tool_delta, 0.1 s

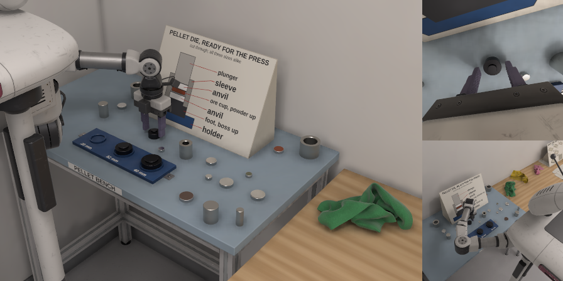R -174 965 1578, -1 100 1, 79 1 -62, 55. Base. Camera 992, 0 54 84, 100 0 0

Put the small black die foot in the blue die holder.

R500500505500500500477
